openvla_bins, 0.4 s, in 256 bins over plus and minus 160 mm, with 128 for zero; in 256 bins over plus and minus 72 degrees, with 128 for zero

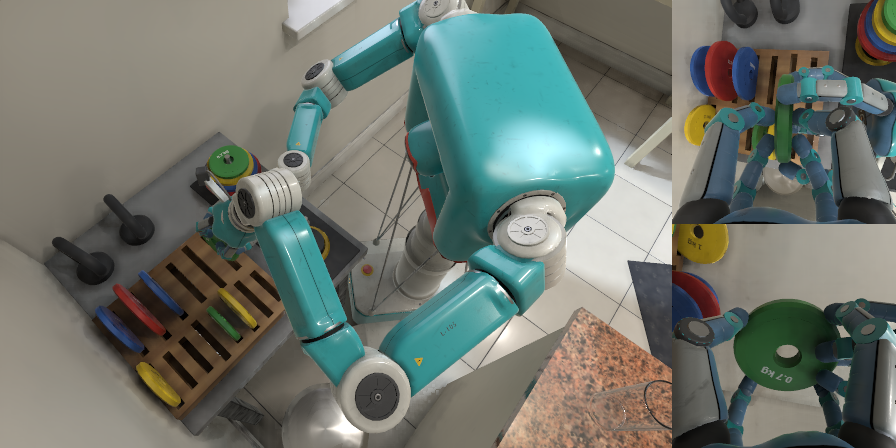R -214 27 767, -59 64 -48, -20 -70 -69, 86, tips 0 -48 123, 52 0 123, 0 51 123, -47 0 123. L -204 18 729, -53 26 81, -6 -96 27, 24, tips 0 18 122, 18 0 122, 0 -19 123, -19 0 123. Base. Camera 1670, 2 -47 -88

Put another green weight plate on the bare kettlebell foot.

128 128 128 128 128 128 144 128 128 128 128 128 128 128 128 128 128 128 128 140 123 105 128 128 128 52 128 131 128 131 128 128 128 125 128 125 128 128 128 128 128
